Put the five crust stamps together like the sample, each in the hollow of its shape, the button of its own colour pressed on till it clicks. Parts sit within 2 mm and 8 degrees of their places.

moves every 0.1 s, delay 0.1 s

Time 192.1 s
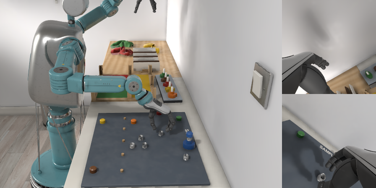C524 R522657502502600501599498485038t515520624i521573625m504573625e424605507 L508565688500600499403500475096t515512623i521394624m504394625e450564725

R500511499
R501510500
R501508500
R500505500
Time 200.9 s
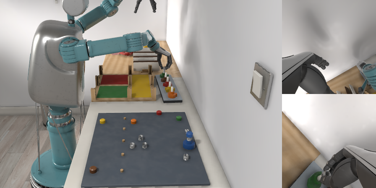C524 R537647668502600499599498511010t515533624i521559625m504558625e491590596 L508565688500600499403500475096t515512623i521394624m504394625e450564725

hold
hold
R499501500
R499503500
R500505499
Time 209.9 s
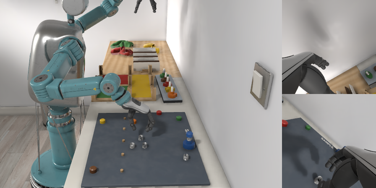C524 R501652494503600501600498494038t515521624i521573625m504573625e405614509 L508565688500600499403500475096t515512623i521394624m504394625e450564725

R500508499
R500505500
R500503500
hold
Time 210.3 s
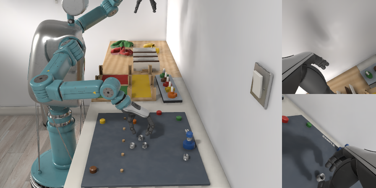C524 R500656494502600501600498494038t515521624i521573625m504573625e405614509 L508565688500600499403500475096t515512623i521394624m504394625e450564725

R500501500
hold
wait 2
R500501500
R501502500
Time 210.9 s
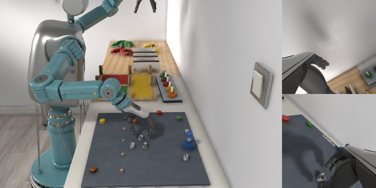C524 R500656494503600501600498494038t515521624i521573625m504573625e405614509 L508565688500600499403500475096t515512623i521394624m504394625e450564725

R501505500e501505501
R500508500
R499510500
R500508500
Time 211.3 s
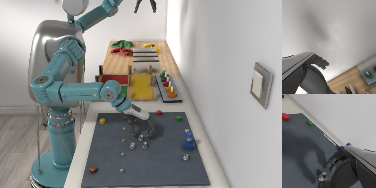C524 R501659494503600501600498494038t515521624i521573625m504573625e405616510 L508565688500600499403500475096t515512623i521394624m504394625e450564725

R500506500
R500504500
hold
R499501500
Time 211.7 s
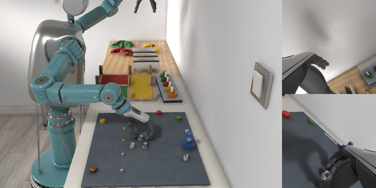C524 R500661494503600501600498494038t515521624i521573625m504573625e405616510 L508565688500600499403500475096t515512623i521394624m504394625e450564725

hold
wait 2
Rt500507500i500496500m501495500
hold
hold
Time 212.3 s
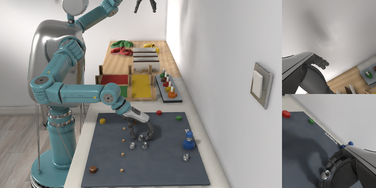C524 R500661494503600501600498494033t515523625i521572625m504571625e405616510 L508565688500600499403500475096t515512623i521394624m504394625e450564725

Rt500505500i500496500m500496500
Rt500505500i500496500m500496500
Rm500496500
Rt500504500i500496500m500495500
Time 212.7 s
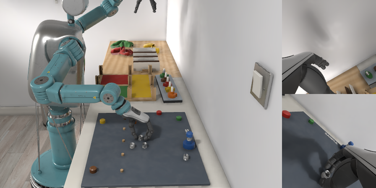C524 R500661494503600501600498494021t515530625i521567625m504565625e405616510 L508565688500600499403500475096t515512623i521394624m504394625e450564725

Rt500505500i500496500m500496500
Ri500496500m500496500
Rt500505500i500496500m500495500
Rt500499500i500496500m500501500
